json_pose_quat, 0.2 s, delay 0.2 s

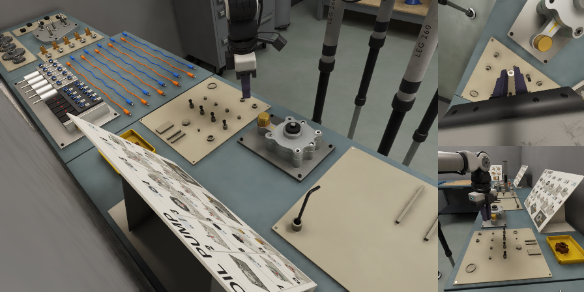R 585 -12 87, 0 -1 -100, 49 87 -1, 14. Base. Camera 923 521 527, -28 -65 -71, -85 51 -13
{"arm": {"position": [0.585, -0.012, 0.087], "rotation": [0.002, 0.256, 0.967, -0.003], "gripper": 0.014}, "base": [0.000, 0.000, 0.000]}

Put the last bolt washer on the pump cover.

{"arm": {"position": [0.558, 0.064, 0.089], "rotation": [0.001, 0.255, 0.967, -0.001], "gripper": 0.012}}
